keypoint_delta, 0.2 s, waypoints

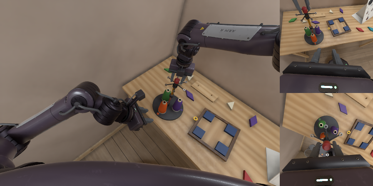R 200 539 454, 0 100 0, 95 0 -32, 42. L 32 498 228, 60 75 27, 40 0 -91, 37. Base. Camera 830, 0 82 57, 100 0 0

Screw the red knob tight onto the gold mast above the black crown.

R501500500495499473501500528 L500500500 B500500500
